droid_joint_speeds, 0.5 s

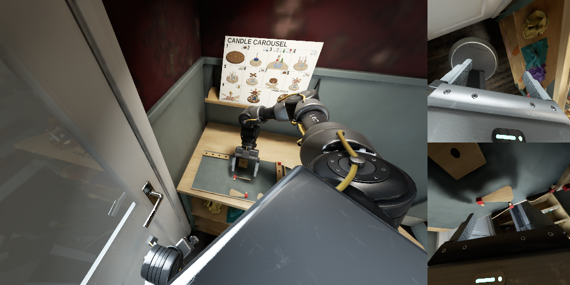R joints 68 58 -105 75 -72 33 -15, 358 -438 76, -40 48 -78, -85 -50 13, 103. L joints -5 5 -55 122 0 -100 60, 253 -18 60, 13 -22 -97, 7 -97 23, 110. Torso joints 902. Base. Head -38 47. Camera 113 -49 748, 54 -42 -73, -62 -79 0

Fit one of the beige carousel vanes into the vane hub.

[-0.02, -0.22, -0.31, -0.37, 0.08, 0.41, -0.21, 0.06, 0.00, 0.00, 0.00, 0.01, 0.00, -0.01, 0.00, 0.00, -0.002, 0.000, 0.000, 0.000, 0.00, 0.00]
